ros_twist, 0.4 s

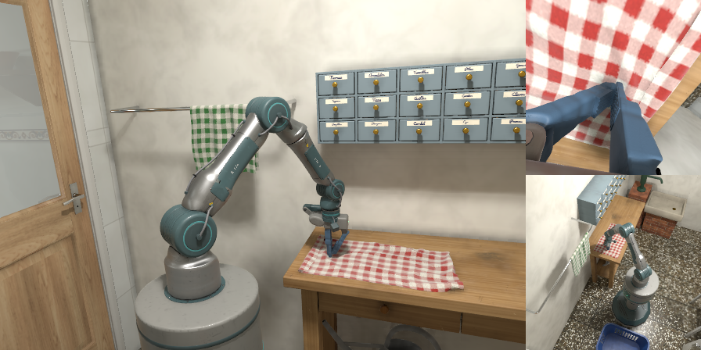R 138 -532 863, 1 0 -100, 65 76 0, 0. Camera -977 181 1509, 90 -37 -25, -40 -92 -7

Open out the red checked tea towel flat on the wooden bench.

twist: {linear: {x: 0.096, y: 0.096, z: 0.000}, angular: {x: 0.00, y: 0.00, z: 0.00}}
gripper: {position: 0.000}
